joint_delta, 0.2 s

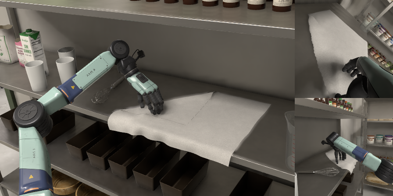R joints 87 -65 82 57 35 98 68, 401 453 16, 1 -1 -100, 70 -72 1, 62, tips 13 13 124, 21 87 126, 4 94 125, -12 87 122, -27 89 109. Camera 245 -662 640, 12 88 -46, 98 -17 -8

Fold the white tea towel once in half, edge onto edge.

R506493505482507515521496t502501500i500498500m500495500r500497500l500496500
